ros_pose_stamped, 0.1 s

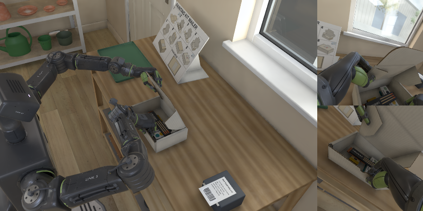R 491 -25 861, 9 1 -100, 99 7 9, 0, tips 15 41 124, 21 52 126, 5 52 123, -12 52 121, -27 51 109. L 619 100 966, 17 -86 -49, -96 -2 -30, 1, tips 14 -28 124, 21 -43 123, 4 -45 124, -13 -47 121, -28 -48 109. Base. Camera 138 -763 1843, 34 62 -71, 88 -47 2
right_pose: {position: {x: 0.4911, y: -0.0249, z: 0.8615}, orientation: {x: 0.679, y: 0.732, z: 0.035, w: 0.027}}
right_gripper: {position: 0.0000}
right_thumb: {thumb_x: 0.0153, thumb_y: 0.0409, thumb_z: 0.1236}
right_index: {index_x: 0.0212, index_y: 0.0525, index_z: 0.1256}
right_middle: {middle_x: 0.0045, middle_y: 0.0525, middle_z: 0.1233}
right_ring: {ring_x: -0.0119, ring_y: 0.0517, ring_z: 0.1214}
right_little: {little_x: -0.0272, little_y: 0.0509, little_z: 0.1086}
left_pose: {position: {x: 0.6186, y: 0.0998, z: 0.9659}, orientation: {x: 0.562, y: -0.654, z: 0.440, w: 0.250}}
left_gripper: {position: 0.0007}
left_thumb: {thumb_x: 0.0137, thumb_y: -0.0284, thumb_z: 0.1237}
left_index: {index_x: 0.0206, index_y: -0.0432, index_z: 0.1230}
left_middle: {middle_x: 0.0041, middle_y: -0.0451, middle_z: 0.1241}
left_ring: {ring_x: -0.0131, ring_y: -0.0468, ring_z: 0.1213}
left_little: {little_x: -0.0278, little_y: -0.0484, little_z: 0.1087}
base: {forward: 0.0000, left: 0.0000, turn_left: 0.000}

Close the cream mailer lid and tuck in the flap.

right_pose: {position: {x: 0.4905, y: -0.0260, z: 0.8531}, orientation: {x: 0.680, y: 0.732, z: 0.028, w: 0.024}}
right_thumb: {thumb_x: 0.0158, thumb_y: 0.0444, thumb_z: 0.1221}
right_index: {index_x: 0.0209, index_y: 0.0505, index_z: 0.1245}
right_middle: {middle_x: 0.0045, middle_y: 0.0520, middle_z: 0.1229}
left_pose: {position: {x: 0.6192, y: 0.0997, z: 0.9625}, orientation: {x: 0.565, y: -0.653, z: 0.437, w: 0.254}}
left_gripper: {position: 0.0000}
left_thumb: {thumb_x: 0.0176, thumb_y: -0.0634, thumb_z: 0.1088}
left_index: {index_x: 0.0186, index_y: -0.0299, index_z: 0.1155}
left_middle: {middle_x: 0.0055, middle_y: -0.0326, middle_z: 0.1161}
left_ring: {ring_x: -0.0112, ring_y: -0.0398, ring_z: 0.1183}
left_little: {little_x: -0.0279, little_y: -0.0484, little_z: 0.1087}
base: {forward: -0.0001, left: 0.0000, turn_left: 0.000}
